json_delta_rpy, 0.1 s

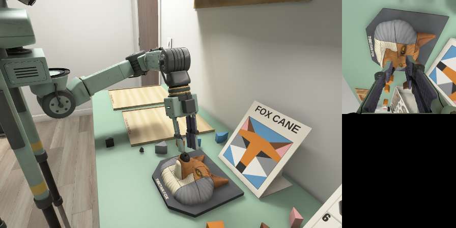R 519 -421 975, -3 -34 -94, 100 -3 -2, 28. Base. Camera 216 -781 1311, 50 74 -45, 83 -55 2

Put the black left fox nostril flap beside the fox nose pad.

{"arm": {"position": {"x": -0.1, "y": 0.5, "z": 5.9}, "rotation": {"roll": 0.2, "pitch": 0.0, "yaw": 0.0}}}
